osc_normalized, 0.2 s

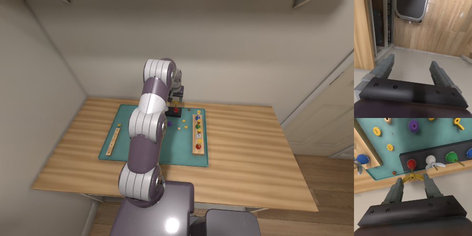R 0 -726 937, -1 -21 -98, 100 -7 0, 53. L 403 88 1075, 0 0 -100, 0 100 0, 94. Base. Head -86 52. Camera -54 -78 1592, 4 -61 -79, -100 -7 0

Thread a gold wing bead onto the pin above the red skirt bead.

[-0.001, -0.001, -0.024, 0.000, 0.000, 0.000, -0.08, 0.000, 0.000, 0.000, 0.000, 0.000, 0.000, -1.00, 0.000, 0.000, 0.000, 0.000, 0.000]
